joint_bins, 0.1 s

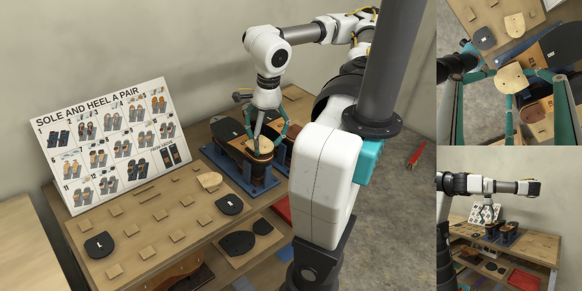R joints 82 81 -79 141 -91 92 -40, 278 -260 163, 2 -1 -100, 18 -98 2, 69, tips 0 -39 199, 36 22 200, -36 21 199. Torso joints 365. Base. Camera -67 510 823, 42 -66 -62, -84 -54 0

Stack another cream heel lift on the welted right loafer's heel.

127 128 127 128 127 127 128 80 128 128 128 128 128 128 128 128 128 128 128 128 128
